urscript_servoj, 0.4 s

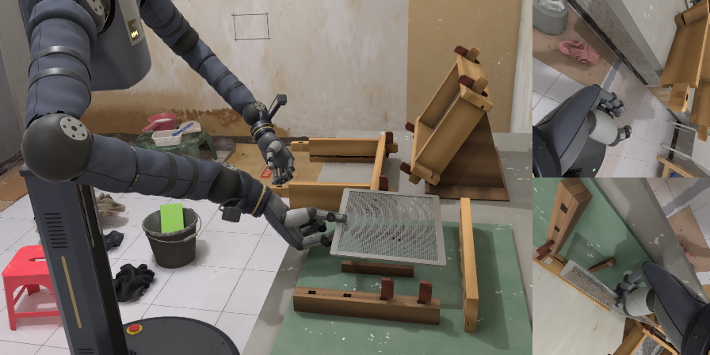R joints 19 65 -64 110 -25 -44 -84, 524 -345 896, 99 -1 12, 12 -4 -99, 0, tips 15 40 124, 22 53 125, 7 53 125, -10 42 56, -22 42 51. L joints 14 54 -61 87 -46 25 -160, 394 163 780, -12 -98 -17, -70 -4 71, 24, tips 15 -28 124, 21 -67 125, 4 -67 125, -13 -67 122, -28 -69 109. Torso joints 773. Camera 472 -1287 1413, -7 91 -41, 100 4 -8
servoj([0.3318, 1.1369, -1.1204, 1.9210, -0.4390, -0.7689, -1.4587]) # right
rq_move(255) # right
set_thumb([0.015, 0.040, 0.124]) # right
set_index([0.022, 0.053, 0.125]) # right
set_middle([0.007, 0.053, 0.125]) # right
set_ring([-0.010, 0.042, 0.056]) # right
set_little([-0.022, 0.042, 0.051]) # right
servoj([0.2431, 0.9426, -1.0631, 1.5186, -0.8008, 0.4337, -2.7988]) # left
rq_move(191) # left
set_thumb([0.015, -0.028, 0.124]) # left
set_index([0.021, -0.067, 0.125]) # left
set_middle([0.004, -0.067, 0.125]) # left
set_ring([-0.013, -0.067, 0.122]) # left
set_little([-0.028, -0.069, 0.109]) # left
set_torso([0.773])

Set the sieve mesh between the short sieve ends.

servoj([0.2586, 1.1722, -1.1169, 2.0535, -0.5293, -0.8833, -1.4153]) # right
set_thumb([0.018, 0.067, 0.112]) # right
set_index([0.020, 0.040, 0.120]) # right
set_middle([0.005, 0.041, 0.118]) # right
set_ring([-0.010, 0.042, 0.057]) # right
set_little([-0.021, 0.041, 0.052]) # right
set_thumb([0.015, -0.027, 0.124]) # left
set_middle([0.004, -0.066, 0.125]) # left
